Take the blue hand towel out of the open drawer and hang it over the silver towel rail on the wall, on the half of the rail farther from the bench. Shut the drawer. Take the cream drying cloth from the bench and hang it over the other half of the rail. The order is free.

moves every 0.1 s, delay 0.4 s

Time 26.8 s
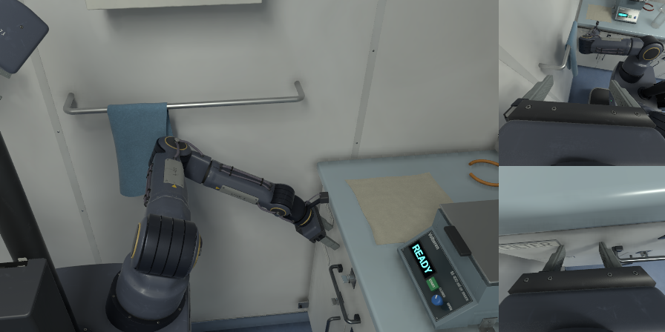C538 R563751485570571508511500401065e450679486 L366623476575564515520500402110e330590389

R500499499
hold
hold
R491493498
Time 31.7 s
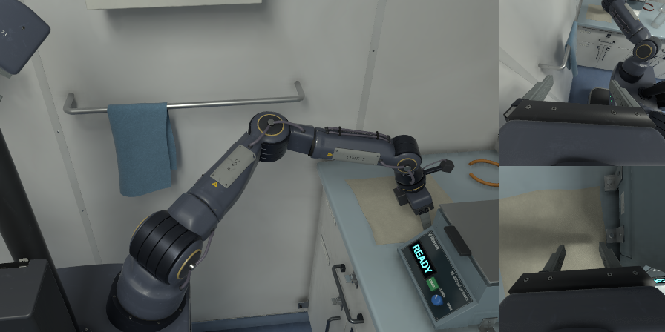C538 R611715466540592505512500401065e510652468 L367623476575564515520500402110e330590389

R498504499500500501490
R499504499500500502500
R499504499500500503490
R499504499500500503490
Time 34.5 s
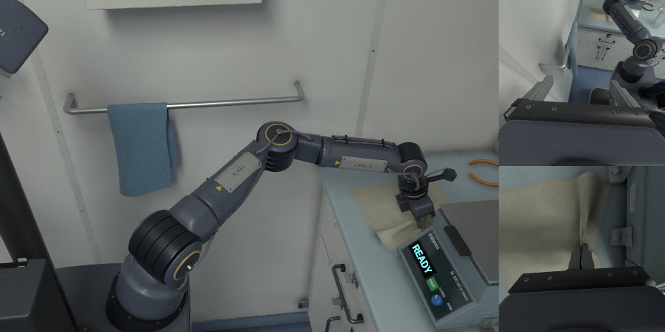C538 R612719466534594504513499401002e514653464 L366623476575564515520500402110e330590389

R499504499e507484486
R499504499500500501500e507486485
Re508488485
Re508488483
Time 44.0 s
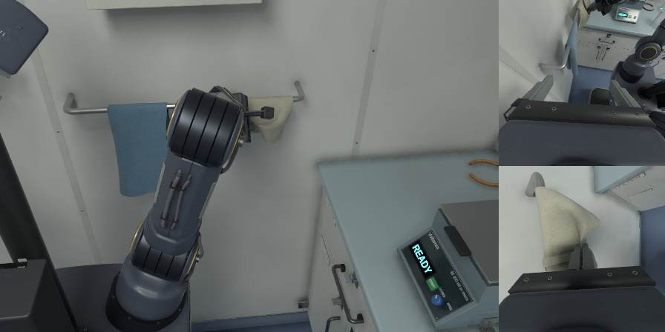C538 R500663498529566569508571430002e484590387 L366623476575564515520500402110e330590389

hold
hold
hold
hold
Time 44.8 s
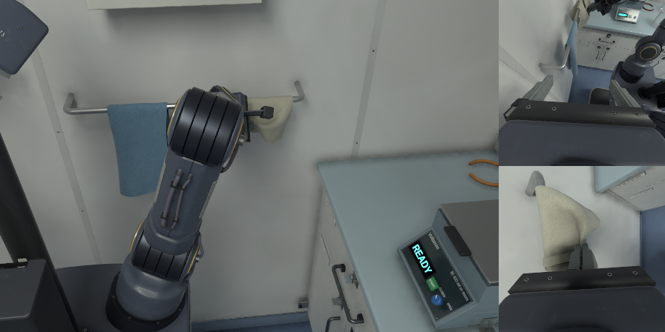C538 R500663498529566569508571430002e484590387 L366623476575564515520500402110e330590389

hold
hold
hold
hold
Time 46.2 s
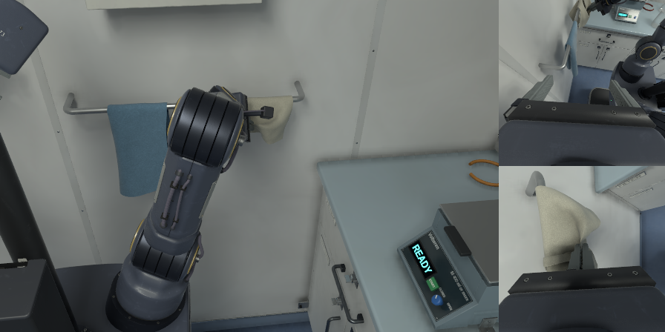C538 R500663498529566569508571430002e484590387 L366623476575564515520500402110e330590389

R499498497
R499497496
R499496495
R498494493500500500510
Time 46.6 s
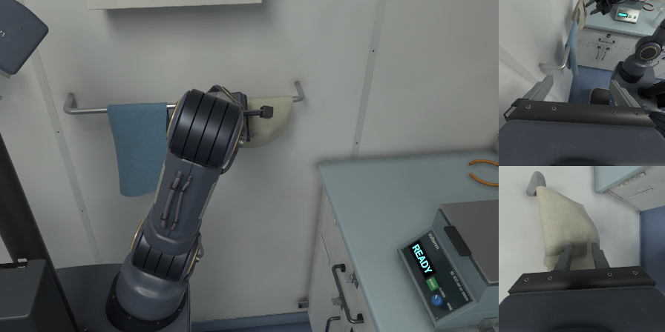C538 R499662498529566569508571430040e484591386 L366623476575564515520500402110e330590389

R497491487
R496489481500500500524
R495486475
R496482471500500500536
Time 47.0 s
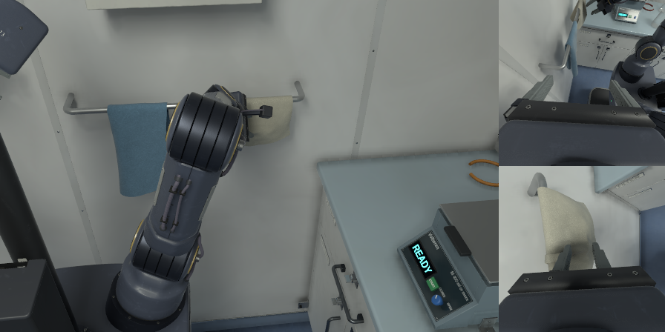C538 R499661496529566569508571430040e483591383 L366623476575564515520500402110e330590389

R499480468
R502479467500500500526
R506477466e500524460
R509476467500500500514e500525464
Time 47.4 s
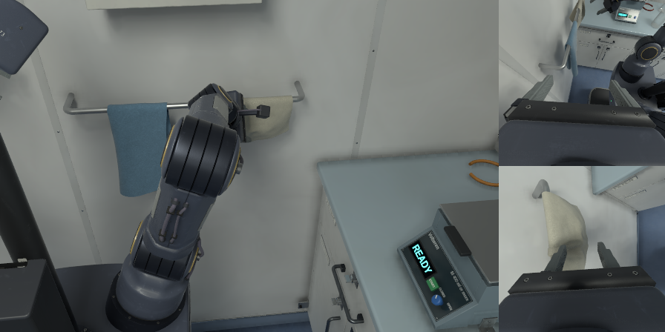C538 R497655486530566569508571430074e483595370 L366623476575564515520500402110e330590389

R509480472
R507486479
R504492489
hold
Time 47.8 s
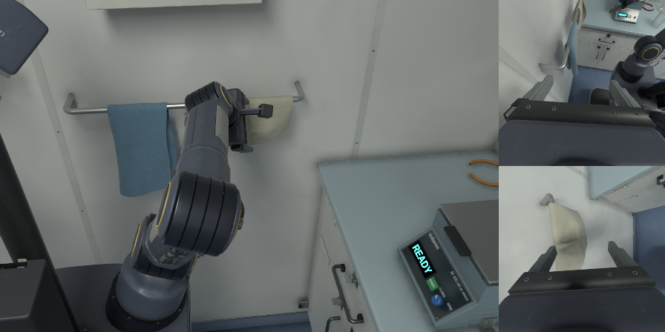C538 R499644471529565570508571430110e483606353 L366623476575564515520500402110e330590389

R500499500
hold
hold
hold
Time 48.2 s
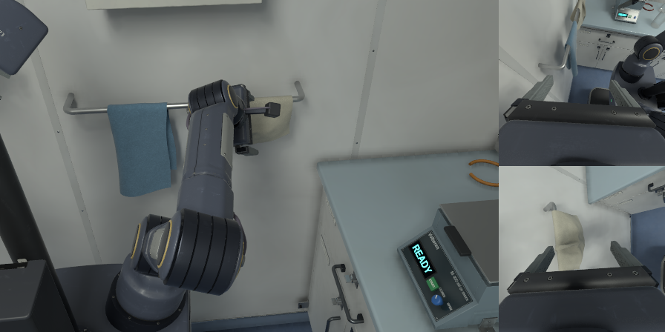C538 R501642467529566570508571430110e484610348 L366623476575564515520500402110e330590389

hold
hold
hold
hold
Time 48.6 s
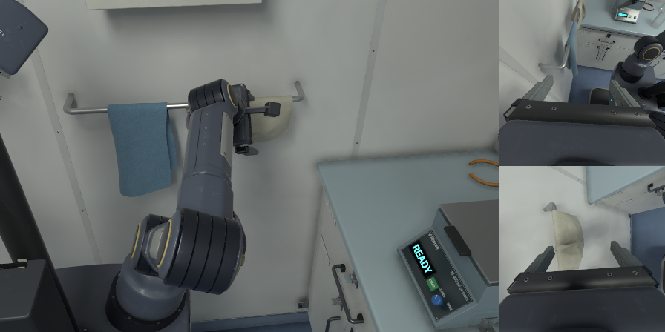C538 R501642467530566569508571430110e484610348 L366623476575564515520500402110e330590389

hold
hold
hold
hold
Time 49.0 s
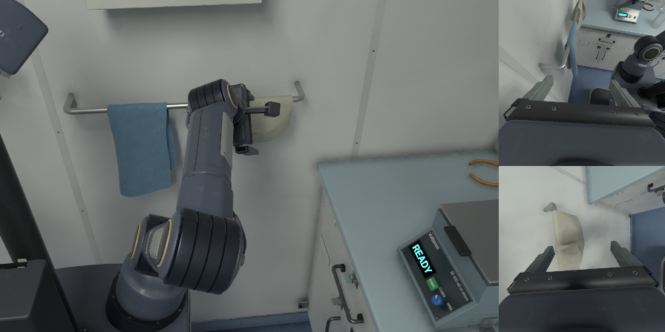C538 R501642467530566569508571430110e484610348 L366623476575564515520500402110e330590389

hold
hold
hold
hold
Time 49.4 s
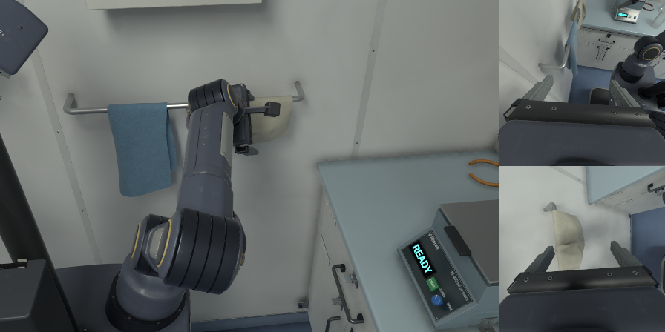C538 R501642467530566569508571430110e484610348 L366623476575564515520500402110e330590389

hold
hold
hold
hold
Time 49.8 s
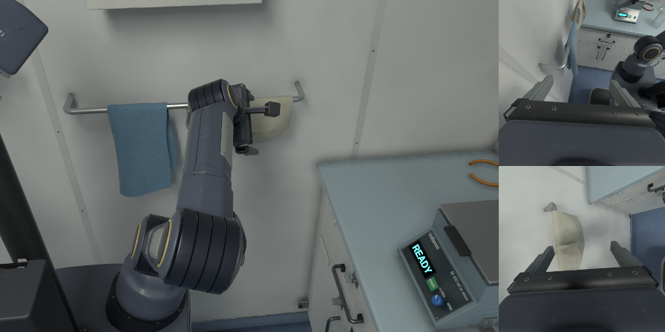C538 R501642467530566569508571430110e484610348 L366623476575564515520500402110e330590389

done
